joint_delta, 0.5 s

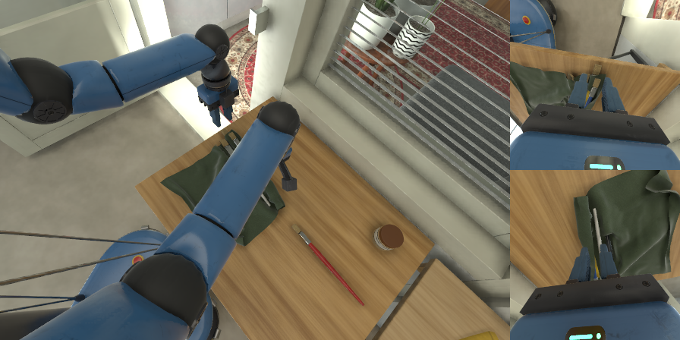R joints -21 21 69 0 -90 -63, 530 -39 85, 0 1 -100, -100 9 0, 21. L joints -2 21 67 8 -88 -88, 559 169 75, -1 -13 -99, 100 0 -1, 30. Torso joints 785. Base. Camera 293 -200 679, 35 27 -90, 76 -65 9

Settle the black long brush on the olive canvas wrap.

R432555389499558581500
